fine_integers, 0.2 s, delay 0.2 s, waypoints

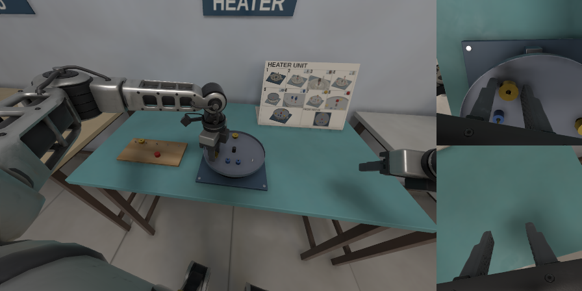R 450 -299 955, 57 4 -82, 7 -100 0, 45. L 449 137 878, 1 0 -100, 100 -9 1, 34. Base. Head 17 44. Camera 118 24 1257, 69 21 -70, 29 -96 0
44998,-29937,95537,-29758,-964,-9349,4544,44903,13709,87830,23151,21160,154,3402,0,0,0,2927,7698

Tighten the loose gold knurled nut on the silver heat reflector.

44981,-29977,95481,-29744,-1010,-9397,4576,44857,13727,87793,23207,21121,136,1403,-57,1,0,2814,7691
